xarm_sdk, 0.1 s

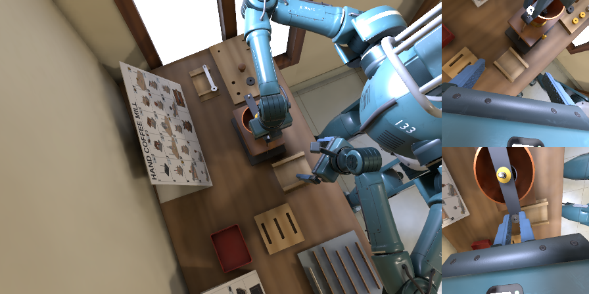R 392 -109 208, 0 -4 -100, -100 0 0, 16. L 317 17 238, 28 -41 -87, -82 -58 0, 110. Base. Camera 576 215 1241, -3 -31 -95, -93 37 -9
right.set_servo_cartesian([391.8, -109.0, 208.1, 180.0, -2.1, -90.1])
right.set_gripper_position(125)
left.set_servo_cartesian([317.2, 17.3, 237.6, 179.8, -29.8, -54.7])
left.set_gripper_position(850)
base.move(0.0, 0.0, 0.0)

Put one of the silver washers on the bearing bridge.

right.set_servo_cartesian([391.9, -109.0, 205.4, 180.0, -2.1, -90.1])
right.set_gripper_position(103)
base.move(0.0, -0.2, 0.0)
